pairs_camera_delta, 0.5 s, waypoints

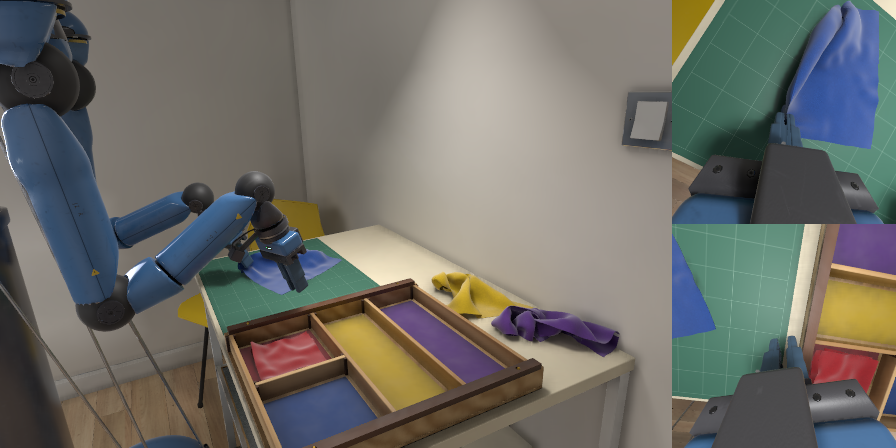R -81 126 962, 33 85 42, 67 10 -73, 12. L -243 100 1226, 41 73 54, 71 12 -70, 2. Base. Camera 1286, -7 -95 -31

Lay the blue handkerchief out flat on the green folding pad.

R: position x=-13 y=-15 z=+55 rotation rx=-11.8 ry=-28.8 rz=-6.9 grip=+24 | L: grip=-2 | base forward=+0 left=+0 turn_left=+0.0
